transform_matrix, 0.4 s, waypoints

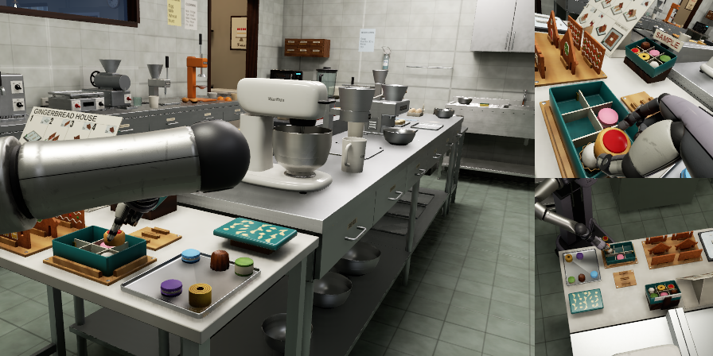R 492 -194 89, 1 50 -87, 100 3 3, 23, tips 13 14 104, 12 62 105, 5 38 56, -8 35 50. Base. Camera -407 -485 441, 97 -2 -25, -1 -100 4
matrix: -0.045 0.999 0.013 0.492 0.867 0.032 0.497 -0.194 0.496 0.034 -0.868 0.089; gripper: 0.023; thumb: 0.013 0.014 0.104; index: 0.012 0.062 0.105; middle: 0.005 0.038 0.056; ring: -0.008 0.035 0.050
base: 0.000 0.000 0.000

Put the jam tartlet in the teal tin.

matrix: -0.223 0.971 -0.088 0.547 0.835 0.237 0.496 -0.093 0.502 0.037 -0.864 0.087; gripper: 0.008; thumb: 0.014 0.020 0.104; index: 0.013 0.056 0.105; ring: -0.008 0.035 0.049
